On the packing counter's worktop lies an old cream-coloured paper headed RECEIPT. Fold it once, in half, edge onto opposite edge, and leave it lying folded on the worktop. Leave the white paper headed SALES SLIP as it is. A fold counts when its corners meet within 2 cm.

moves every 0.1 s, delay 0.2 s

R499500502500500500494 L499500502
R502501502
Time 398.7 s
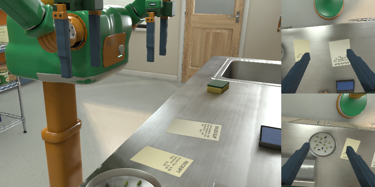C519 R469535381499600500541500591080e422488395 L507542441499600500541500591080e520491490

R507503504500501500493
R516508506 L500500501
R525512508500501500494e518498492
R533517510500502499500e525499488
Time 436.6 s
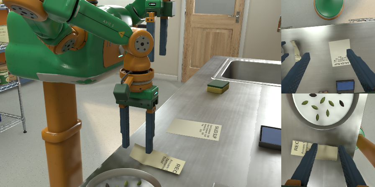C519 R495582392501600500409500542046e450501380 L507542441499600500541500591080e520491490

hold
R501500502500510500497
R502499503500523500495
R502499504500538501500
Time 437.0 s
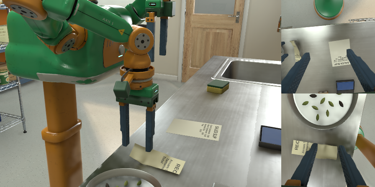C519 R496581392500600500414500551041e450501380 L507542441499600500541500591080e520491490

R503499505500550501497
R505500506500556501500
R505501506500558500497
R504502506500557500500e508499502
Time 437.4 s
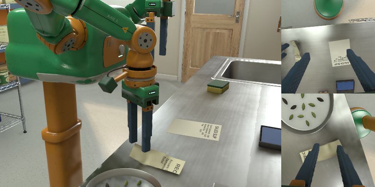C519 R497581394500600500459500591038e454497382 L507542441499600500541500591080e520491490

R504503506501553500500e505506497
R503504505501541500500e505506497
R501504503501527500500
R500502502500514500500
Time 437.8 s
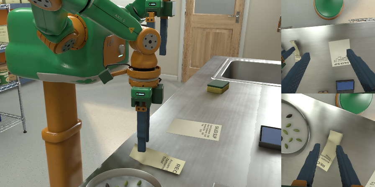C519 R499583396500600500531500595035e457497383 L507542441499600500541500591080e520491490

hold
hold
hold
R500505503
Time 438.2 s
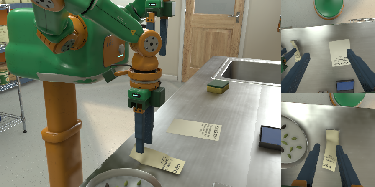C519 R499583396500600500543500590035e457497383 L507542441499600500541500591080e520491490

R500510504
R500513504
R500513503
R500513502
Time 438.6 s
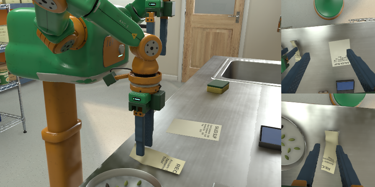C519 R500587397500600500543500590035e460498383 L507542441499600500541500591080e520491490

R500512502e505510497
R499511503e503511496
R499509502e502510496
R500507502500500500497
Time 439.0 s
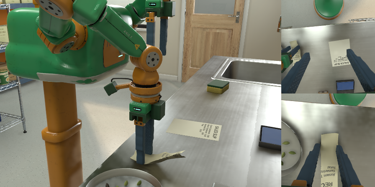C519 R500592397500600500543500590035e462502382 L507542441499600500541500591080e520491490

R500504502
R500502501
hold
hold
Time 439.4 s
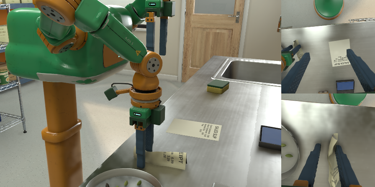C519 R500594397500600500543500590032e463503382 L507542441499600500541500591080e520491490

R499501501500500500500
hold
hold
hold
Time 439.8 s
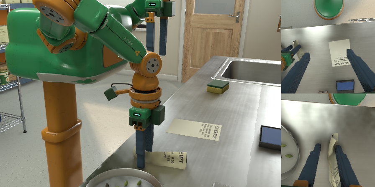C519 R500594397500600500543500590032e462503381 L507542441499600500541500591080e520491490

R500497501
R500494501500500500512
R500491502
R501490504500499500530
R506493505499497500500
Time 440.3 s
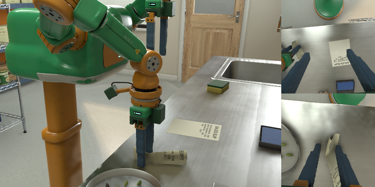C519 R500592397500600500543499590044e461502382 L507542441499600500541500591080e520491490

R511497505499495500508
R517500502500494500500
R519502498500495500500
R516503496500496500500
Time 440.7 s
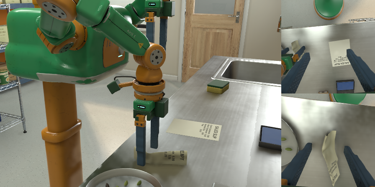C519 R505590399500600500537500593070e465502383 L507542441499600500541500591080e520491490

R511502497500496499500
R505501499
hold
hold
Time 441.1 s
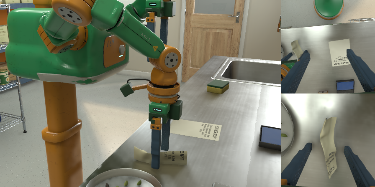C519 R510591397500600501532500595070e469504384 L507542441499600500541500591080e520491490

hold
R499501502499496500480
R499502504499493500460
R498503505500492500500
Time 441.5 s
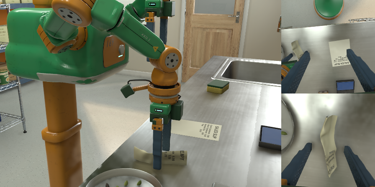C519 R510591397500600500530500595062e469504384 L507542441499600500541500591080e520491490

R498502504500493500472
R499502503500495500500
R499501502500497500494
R499500502500499500494
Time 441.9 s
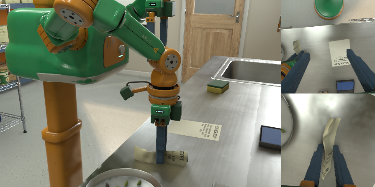C519 R509592398500600500521500598013e470504384 L507542441499600500541500591080e520491490

R499499502500500500495
hold
R500499501501501499500
R501498502504502498500
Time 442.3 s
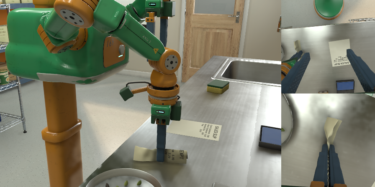C519 R509593399500600500520500598002e470504384 L507542441499600500541500591080e520491490

R501498504509503498500
R502498506514505496500
R503497507518507495500
R504497507519508494500e481514489
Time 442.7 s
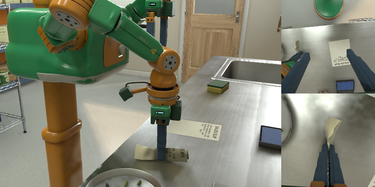C519 R510592400502600509523490597002e465507381 L507542441499600500541500591080e520491490

R504498507519507494500e485512492
R504499507519507493500e487511494
R504500507519508492500e487514494
R504500507519508492500e487517494
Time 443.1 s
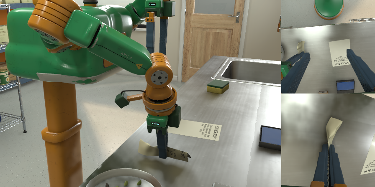C519 R512591402513592536530461587002e458512377 L507542441499600500541500591080e520491490

R503500507518507492500e494511497
R502501505514506493500e498505499
R501499504510505494514e498504499
R500497503506503497500e497503499
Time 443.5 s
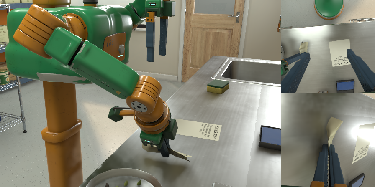C519 R513591405527577558532436569002e454517375 L507542441499600500541500591080e520491490

R499496500502501499526
R497495495
R493497488498500502508
R492497485497500502500
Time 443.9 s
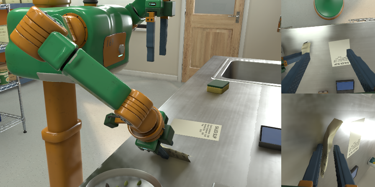C519 R514589406533570563532429563029e453518375 L507542442499600500541500591080e520491490

R491497485495500502500
R492495488493500503500
R493493490492499504500
R495492494490499506500
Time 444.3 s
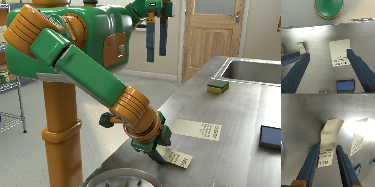C519 R510588398531575558535434567035e450515375 L507542440499600501541500591080e520491490

R497492498488500507495
R498491500485500508500
R498491499482499510493e514475511
R499495500481499510500e518478512
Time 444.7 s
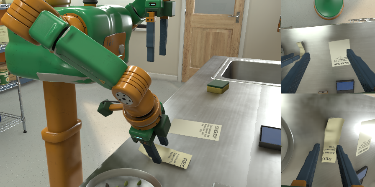C519 R509585396524585547539448576030e452507378 L507542441499600500541500591080e520491490

R499501503481500510500e522483513
R500502505483500509500
R501500505484500508500e525487516
R502499507486500507500e524493514
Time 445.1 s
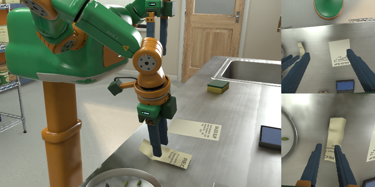C519 R509584396511597520544477587027e461498384 L507542441499600501541500591080e520491490

R502500508488500507503e521500510
R501500506493500504500e512503504
hold
hold
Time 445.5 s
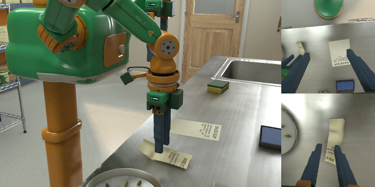C519 R510584398500600500546500589030e469496388 L507542441499600501541500591080e520491490

R499500501
hold
hold
R506500500
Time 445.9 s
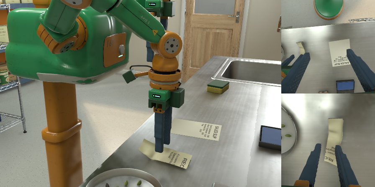C519 R510584398500600500546500589030e468496388 L507542441499600500541500591080e520491490

R511500498500501500500e508509498
R516501497500503500500e510515496
R519503496e511518496
R517505497499502499500e511518497
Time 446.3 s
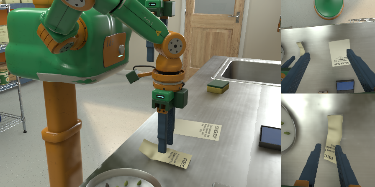C519 R513584397500600500547500588030e471499387 L507542441499600500541500591080e520491490

R511507499e508514498
R505509500500501499500e505511498
R501510501e504510498
R500510503e504508499
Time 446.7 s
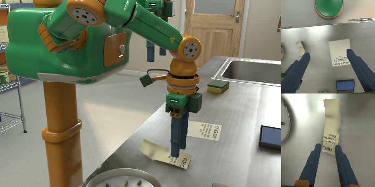C519 R520587396500600500549500587030e474505386 L507542441499600500541500591080e520491490

R500511504e504509499
R500511503e504509499
R500509502e503508499
R499507502
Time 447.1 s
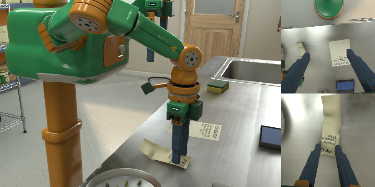C519 R520592397500600500550500587030e476509386 L507542441499600500541500591080e520491490

R498505502500500499497
R498503501500500499508
R498503501500500500500
R499503501
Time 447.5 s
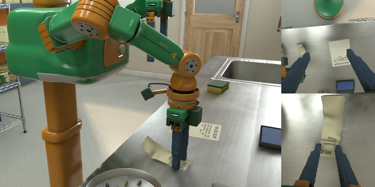C519 R520594397501600500550500587027e476510385 L507542441499600500541500591080e520491490

hold
hold
hold
R499503500500500500497
R498504500500500500492
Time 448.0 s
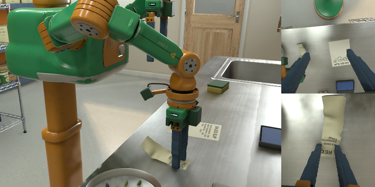C519 R520594397501600500550500587028e476510386 L507542441499600500541500591080e520491490

R499504500
R499504500
R499504500
R499504499
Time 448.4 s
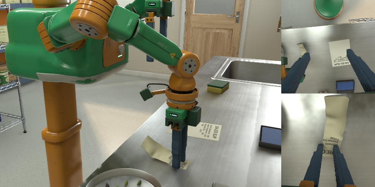C519 R520594396501600499550500587021e476510386 L507542441499600500541500591080e520491490

hold
hold
R500503500500500500504
R500501501500500501509
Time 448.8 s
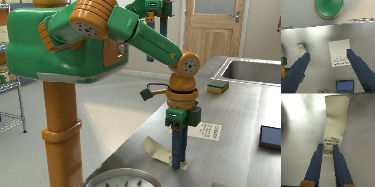C519 R519594396501600500550500587020e476510385 L507542441499600500541500591080e520491490

R501497502
R501493502500500500514
R500488503
R498485502500500499510
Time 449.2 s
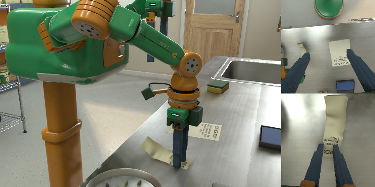C519 R520593396500600500550500587028e476509386 L507542441499600501541500591080e520491490

R498484501
R498486500
R499492500
R500497501
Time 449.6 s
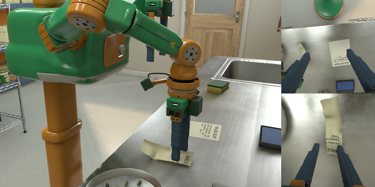C519 R520586396501600500550500587038e473506385 L507542441499600500541500591080e520491490

hold
hold
R499493501500500500540
R498485501500500500540
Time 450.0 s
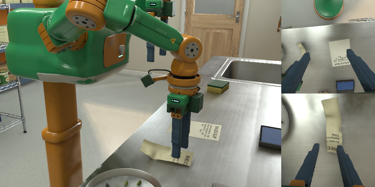C519 R520586396501600500550500587038e473506386 L507542441499600500541500591080e520491490

R497473502500500500540
R495463503500500501519
R491456504
R488454505
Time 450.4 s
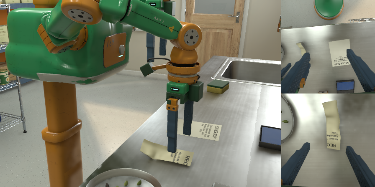C519 R519575396500600500550500587080e470501386 L507542441499600500541500591080e520491490

R488462506
R489473505
R494486503
hold
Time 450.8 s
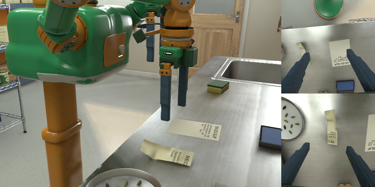C519 R514559398501600500550500587080e464495387 L507542441499600500541500591080e520491490

hold
hold
hold
hold
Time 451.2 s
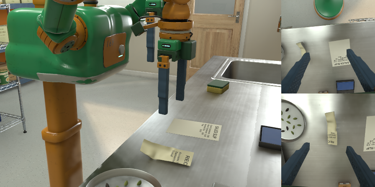C519 R514558398500600500550500587080e464495387 L507542441499600500541500591080e520491490

hold
hold
hold
hold
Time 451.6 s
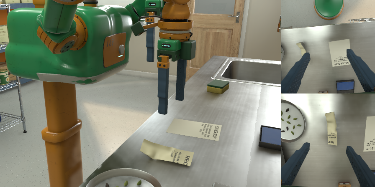C519 R514558398500600500550500587080e464495387 L507542441499600500541500591080e520491490

hold
hold
hold
hold
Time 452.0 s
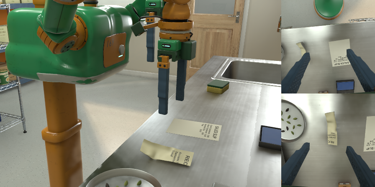C519 R514558398500600500550500587080e464495387 L507542441499600500541500591080e520491490

hold
hold
hold
hold
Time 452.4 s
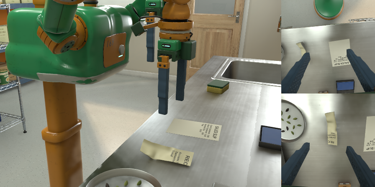C519 R514558398500600500550500587080e464495387 L507542441499600500541500591080e520491490

done
